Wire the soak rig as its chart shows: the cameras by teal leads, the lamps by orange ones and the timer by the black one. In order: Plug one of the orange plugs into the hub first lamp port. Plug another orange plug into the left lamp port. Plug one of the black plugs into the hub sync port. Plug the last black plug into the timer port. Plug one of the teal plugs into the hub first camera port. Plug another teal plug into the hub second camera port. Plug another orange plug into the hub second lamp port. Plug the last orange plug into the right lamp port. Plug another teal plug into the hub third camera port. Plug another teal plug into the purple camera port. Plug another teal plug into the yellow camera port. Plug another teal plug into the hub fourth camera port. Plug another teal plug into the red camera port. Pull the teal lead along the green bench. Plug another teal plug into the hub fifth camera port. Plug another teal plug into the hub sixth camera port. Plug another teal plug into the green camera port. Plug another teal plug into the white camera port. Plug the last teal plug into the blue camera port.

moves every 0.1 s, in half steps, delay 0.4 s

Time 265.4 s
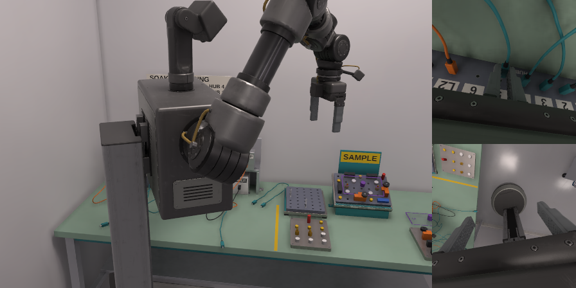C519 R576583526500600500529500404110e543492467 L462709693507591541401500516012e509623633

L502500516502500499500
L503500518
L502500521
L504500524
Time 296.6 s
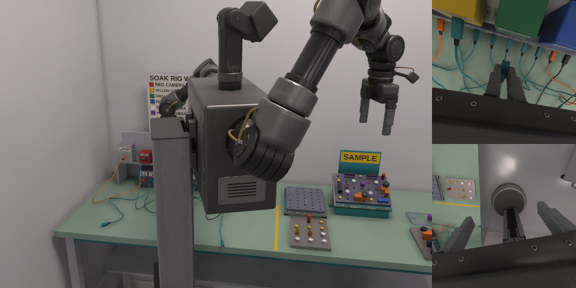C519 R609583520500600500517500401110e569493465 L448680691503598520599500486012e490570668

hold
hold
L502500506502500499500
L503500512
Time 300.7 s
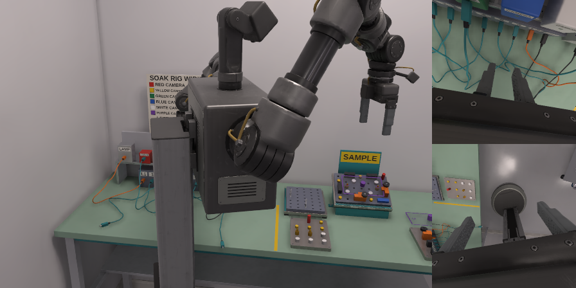C519 R609583520500600500517500401110e569493466 L470673675502599512599500486030e511557667

L592514425487498501500
L592516425487498501500
L591516427487500501500
L591518427490500502500
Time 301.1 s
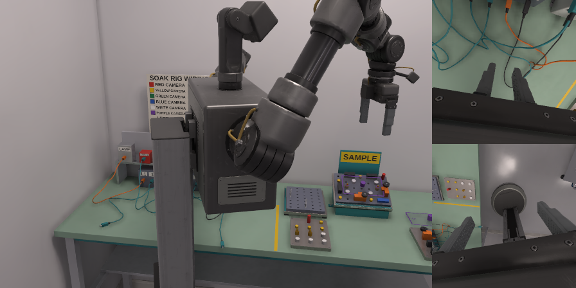C519 R609583520500600500517500401110e569493465 L489676660500600504599500486030e522553664

L591518427490498502500e567510479
L593518426489498500500e583516470
L593518431489498500500e641538432
L591520427489498500500e688562389
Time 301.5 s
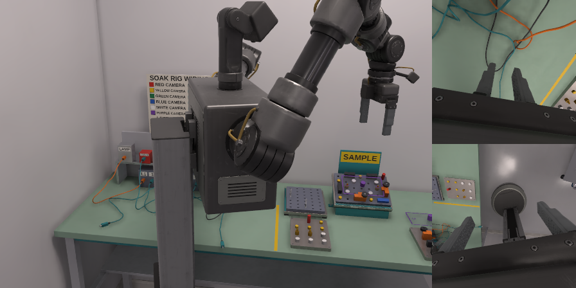C519 R609583520500600500517500401110e569493466 L507679645500600496599500487030e534554661

L591522423487500501500e685570362
L593522422487500501500e647562358
L590524425489498500500e613550362
L589526428489498500500e590542367
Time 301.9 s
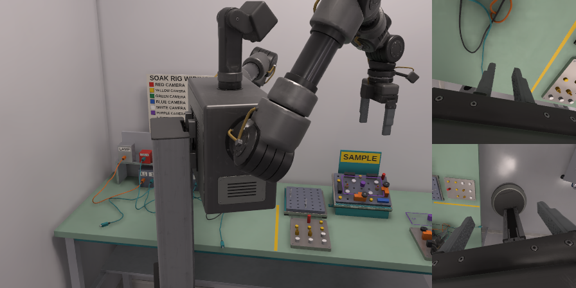C519 R609583520500600500517500401110e569493465 L525683631499599490599500489030e560561648

L587526429489498500500e572534370
Re500498500 L589528428489498500500e555532377
L588530431489498500500e542536378
L588528431489500500500e532540378
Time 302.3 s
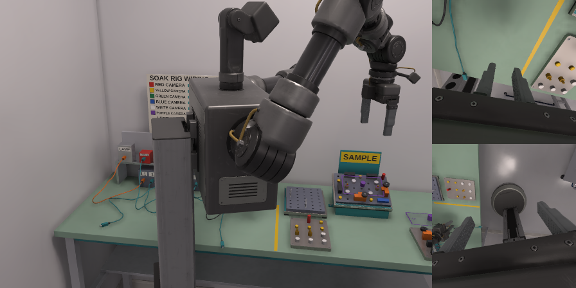C519 R610583519500600500517500401110e569493465 L543688615497598482599501489030e585572619

L580526436489500500500e520546388
L566522446491500499500e511544402
L544516464493498499500e504532438
L521508483e501516471
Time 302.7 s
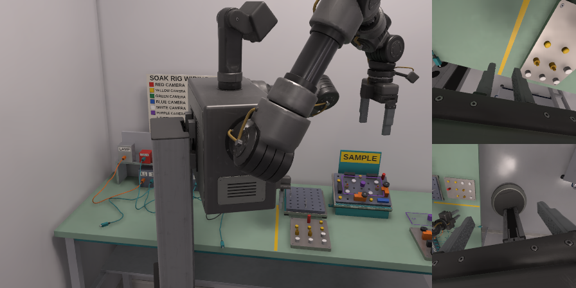C519 R609583520500600500517500402110e569493466 L561694601497597475600501491030e594579594

hold
L499500503
hold
hold
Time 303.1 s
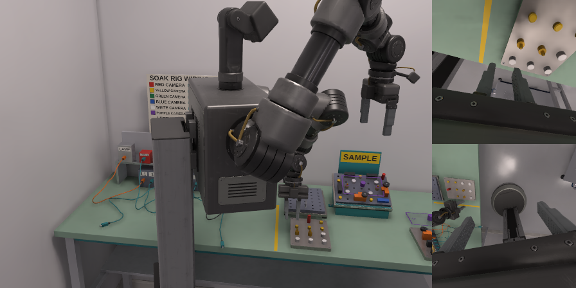C519 R609583519500600500517500401110e569493466 L573698591497595469600500491030e596585579

hold
B497500501
B487500506
B474500513
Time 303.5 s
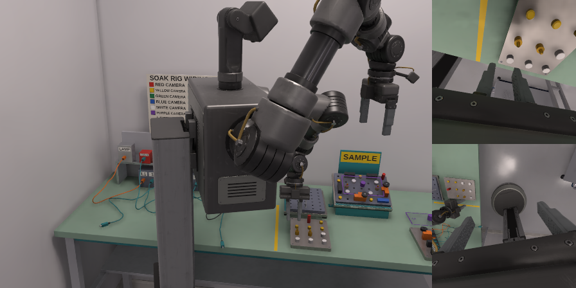C519 R609583520500600500517500402110e569493466 L573698591497595469600500491030e596585580

B462499520
B451499526
R483494501 L489496500 B444498528
B440498529
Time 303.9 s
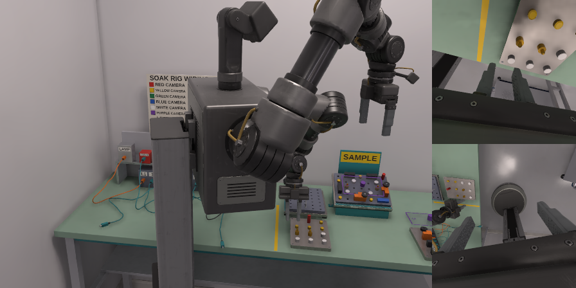C519 R607584520499600500518500402110e564493465 L569698591497595469600500492030e589585580

B440498527
B443498525
B450499522
B460499517
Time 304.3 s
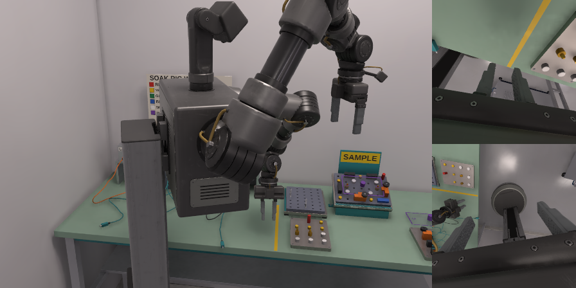C519 R582583524500600500526500403110e544493466 L539698592500595469600500500030e560585583

R506502500 B471499513
B485500506
hold
hold
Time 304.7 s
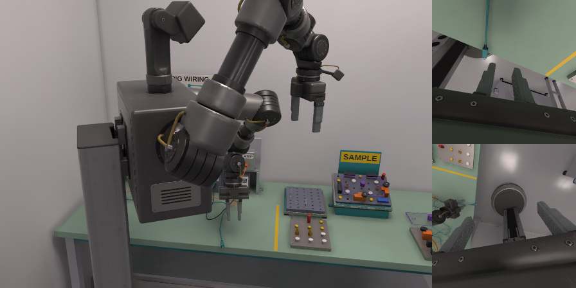C519 R557583525500600500532500405110e525493465 L510698590503595469600499507030e533585582

hold
hold
hold
hold
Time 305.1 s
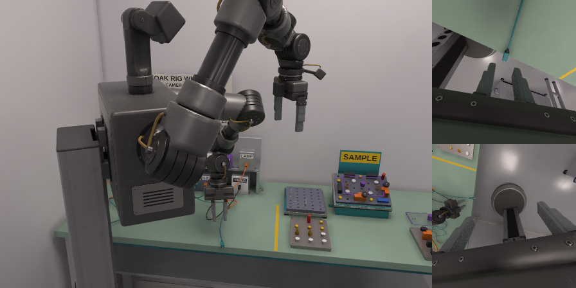C519 R551583525500600500534500406110e521493465 L503698589503595469600499509030e528585582

hold
hold
hold
R502500499
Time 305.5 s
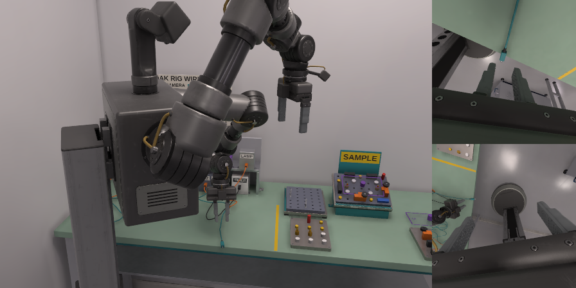C519 R552583525500600500534500406110e522493465 L503698589503595469600500509030e528585582

L497500499500500500493
L498512494e501514491
L500532485500502500500e499544472
L505550476500504500500e499556461
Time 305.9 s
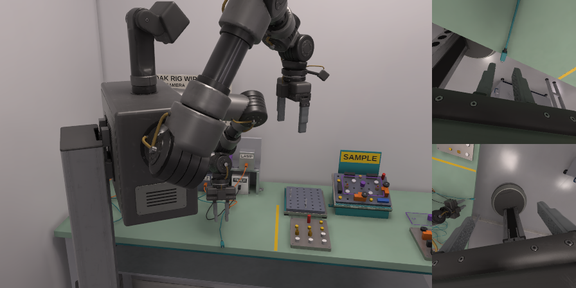C519 R552583525500600500534500406110e522493465 L504698589503595469600500509030e528585582

L505560472500504500500
L505556476500504500500
L502548480
L501536487
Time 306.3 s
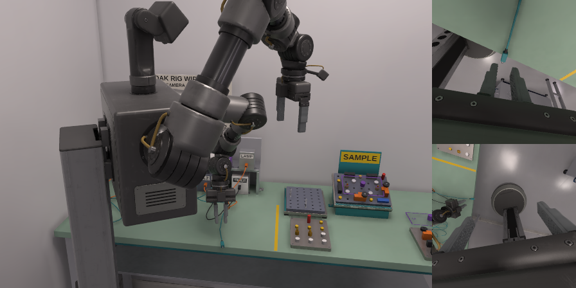C519 R552583525500600500534500406110e522493465 L503702588502595469600500508023e528592577

L501530491
L500526494
L502524495
L500518496
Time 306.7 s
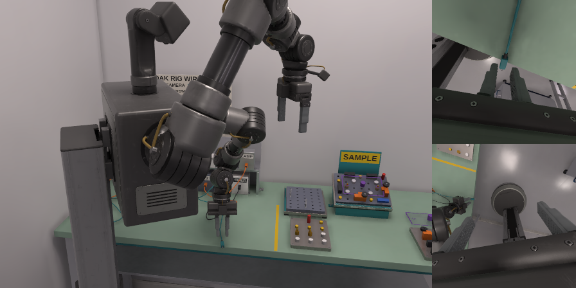C519 R552583525500600500534500406110e522493465 L504713583501595468600500505023e527600574

L499510498
hold
L498500501502500499477
hold
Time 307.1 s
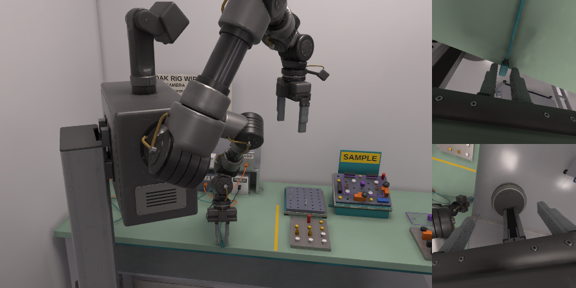C519 R552583525500600500534500406110e522493465 L505718582502595469600500506023e526603574

hold
hold
hold
hold
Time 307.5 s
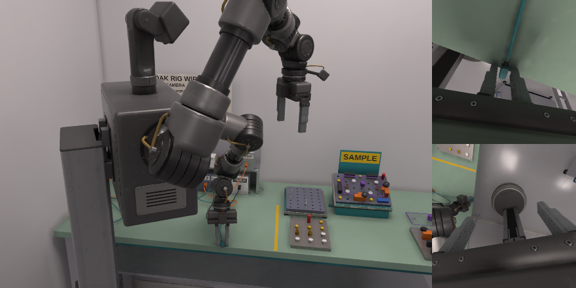C519 R552583525500600500534500406110e522493465 L504719582502595469600500506020e526604573

L500470500500510500500
L501442502500520500500
L499428509500530500500
R499500498 L496436517498534501500
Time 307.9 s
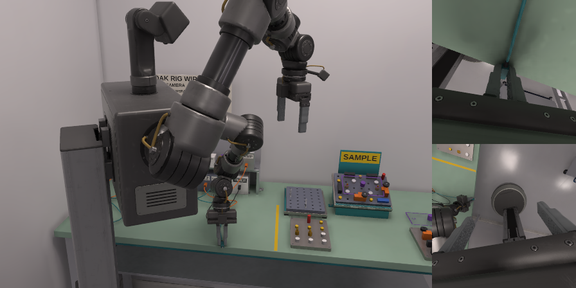C519 R552583525500600500534500406110e522493465 L504719582502595469600500506012e526604573

L493450529498540501500
L491466536498542501500
L491476541500542500500
L492480542500540500500
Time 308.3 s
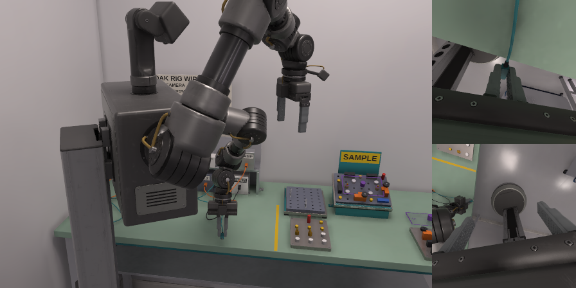C519 R552583525500600500534500406110e522493465 L504706583497595470599500488012e529595571

L491480541500540500500
L493480540500542500500
L491482541500542500500
L492482542500542500500
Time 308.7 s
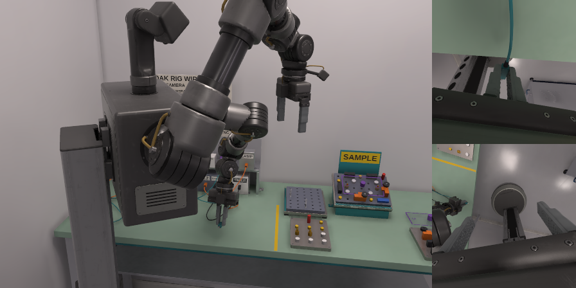C519 R552583525500600500534500406110e522493465 L502701591488595471592500460012e529592572

L491482545502542499500e500492506
L491482545502542499500
L490484543501540502500
L490484543501540502500
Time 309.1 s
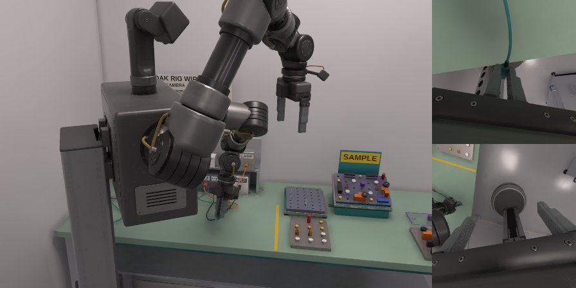C519 R552583525500600500534500406110e522493465 L501697599480595476576499435012e529591572

L491484545500542500500
L491484547500542500500
L491486547500542500500
L491486545502540499500
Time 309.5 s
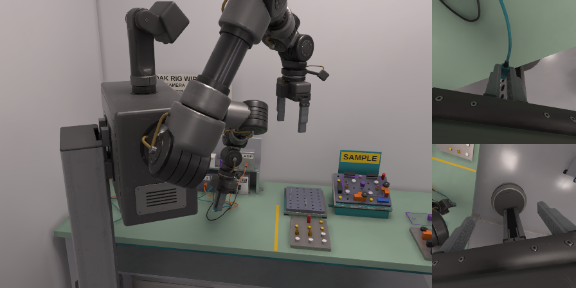C519 R552583525500600500534500406110e522493465 L499693608474595483555500416012e529591573

L489486546502540499500
L490486548500542500500
L490486548500542500500
L490486550500542500500
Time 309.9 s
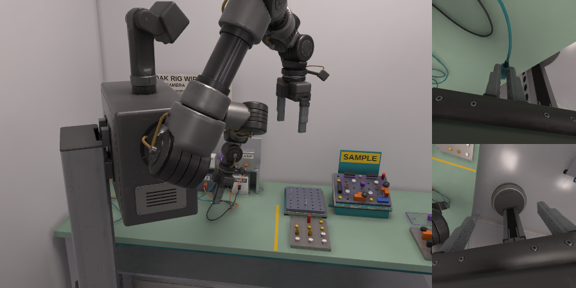C519 R552583525500600500534500406110e522493465 L497690618471595491528500404012e529592573

L490486550500542500500
L490486550500540500500
L490488548502540499500
L491488547502542499500
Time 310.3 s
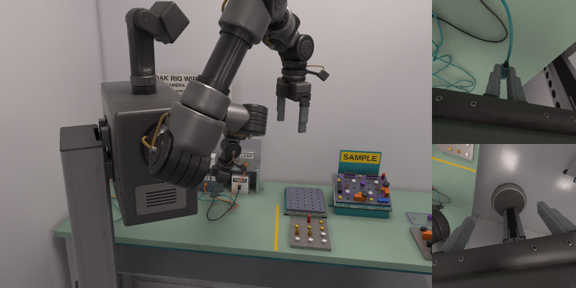C519 R552583525500600500534500406110e522493465 L495688627469595500499500400012e528593575

L491488547500542500500
L491488547500542500500
L490490548500542500500e495504519
L489490546502540499500
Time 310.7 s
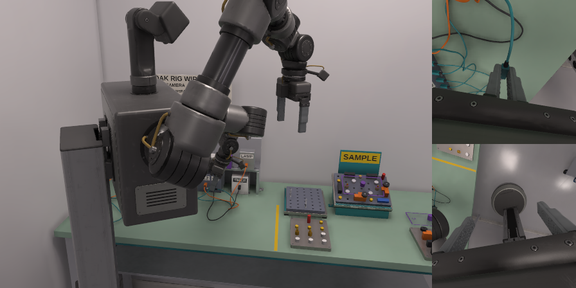C519 R552583525500600500534500406110e522493465 L494685637471595509471500404012e528595576

L491488547502540499500
L491490545500540500500
L493492544500542500500
L493492544500542500500
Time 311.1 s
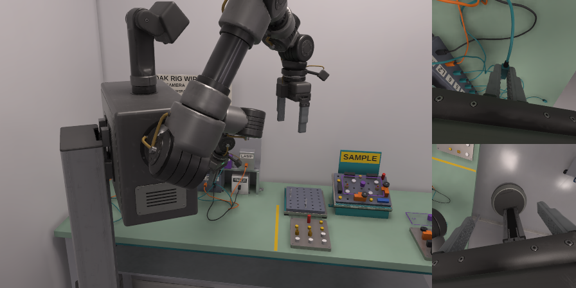C519 R552583525500600500534500406110e522493465 L492683647475595517445500417012e527597580

L491492545502542499500
L491494545502542499500
L492494542500540500500
L494494542500542500500
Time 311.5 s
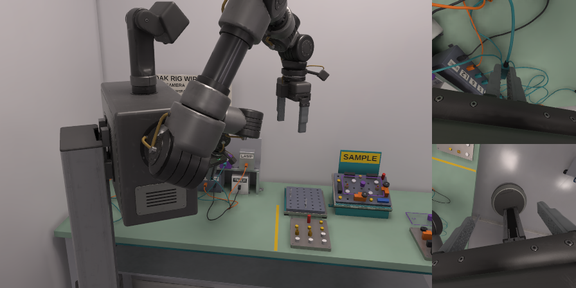C519 R552583525500600500534500406110e522493465 L490681656480595523423500436012e525599585

L492494542500542500500
L491496541500542500500
L493496540500540500500
L492496542502540499500
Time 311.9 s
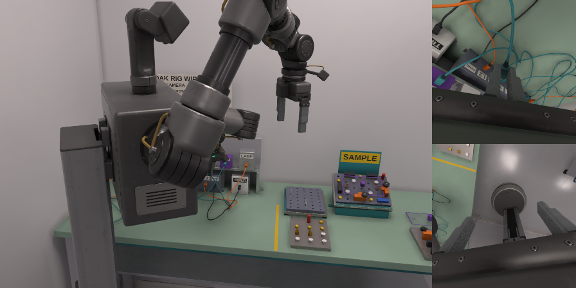C519 R552583525500600500534500406110e522493465 L489680665488595528408500461012e522601591

L493496544502540499500
L494498544500540500500e473496550
L497500545500532500500
L501504545499522498500
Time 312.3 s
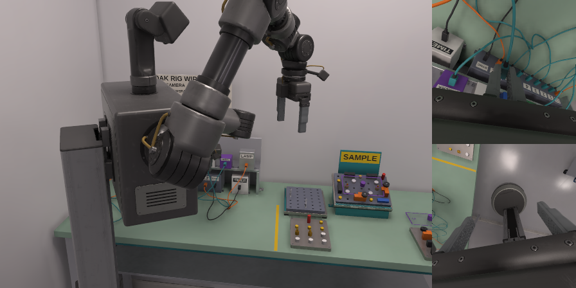C519 R552583525500600500534500406110e522493465 L487679673496595531401500489012e518603599

L503506544499514498500
L504506540500510500500
L504502524
L502500510502502499500
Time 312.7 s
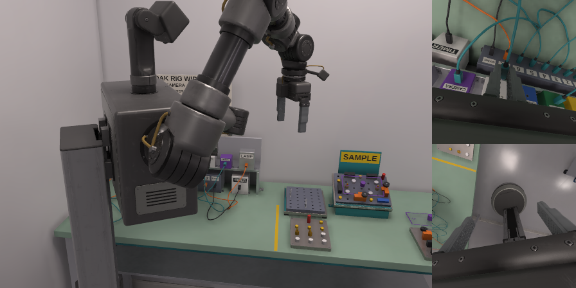C519 R552583525500600500534500406110e522492465 L487680682503595531401500511012e513602608

hold
hold
hold
L502500504
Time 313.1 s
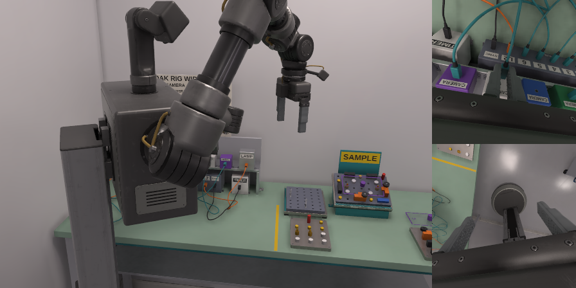C519 R552583525500600500534500406110e522492465 L488680688505595530401500516012e510603613

L501500508
L502498510
L502498510
L503498512502500499500
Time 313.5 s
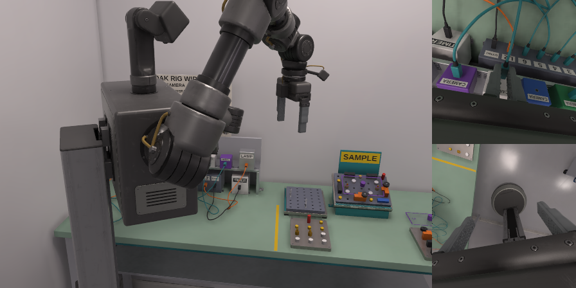C519 R552583525500600500534500406110e522492465 L488680688505595531401500516012e510603613

L503500512
L503500512
L502500514
L502500516
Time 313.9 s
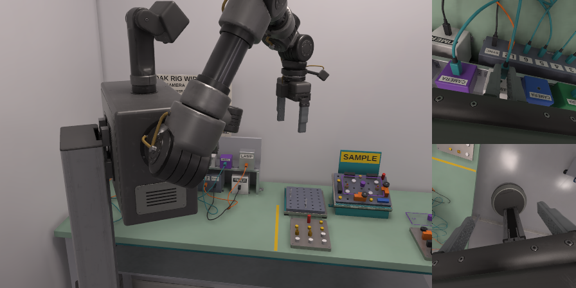C519 R552583525500600500534500406110e522492465 L488680690505595531401500516012e509602614

L501500519
L503500523
L504500524
L503500523
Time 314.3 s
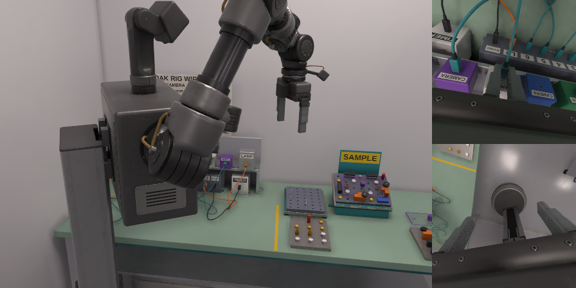C519 R552583524500600500534500406110e522492465 L489680692505595531401501516012e508602616

hold
hold
hold
L500500506
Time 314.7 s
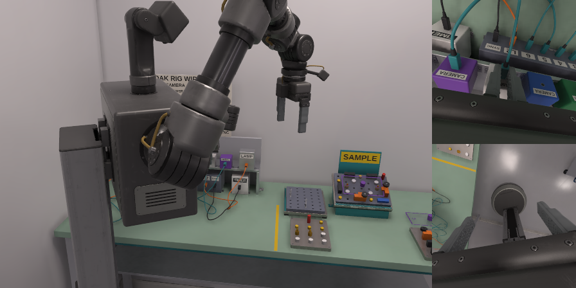C519 R552583524500600500534500406110e522492465 L489680693505595530401501515012e507602618

L498500496
L500500494503500501500
hold
L500500494498500501500
hold
